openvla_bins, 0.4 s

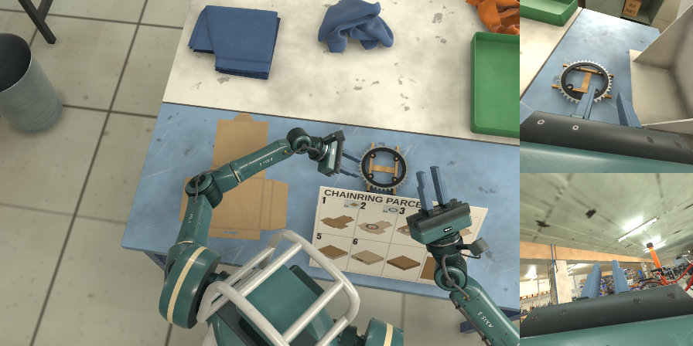R 321 5 933, -29 -93 -24, 93 -33 17, 20. L 286 -18 1458, 84 35 41, -19 91 -38, 38. Base. Camera 1455, -5 -40 -92

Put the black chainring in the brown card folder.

157 112 198 70 157 178 19 163 148 143 128 128 128 105 128 128 128
